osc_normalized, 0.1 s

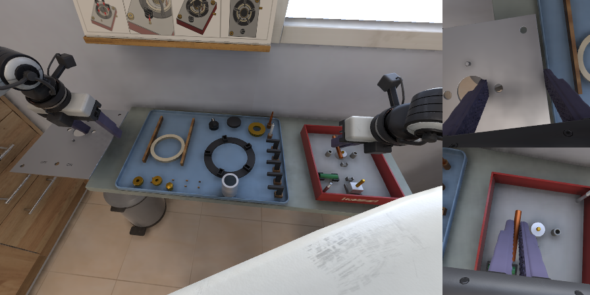R 354 -453 97, 46 -21 -87, -42 -91 0, 9. L 632 169 90, 28 -14 -95, -44 -90 0, 81. Base. Head -20 52. Camera 141 -26 518, 58 -21 -79, -34 -94 0

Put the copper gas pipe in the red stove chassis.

[-0.058, -0.029, -0.023, 0.000, 0.000, 0.000, 0.99, 0.000, 0.000, 0.000, 0.000, 0.000, 0.000, -0.12, 0.000, 0.000, 0.000, 0.000, 0.000]
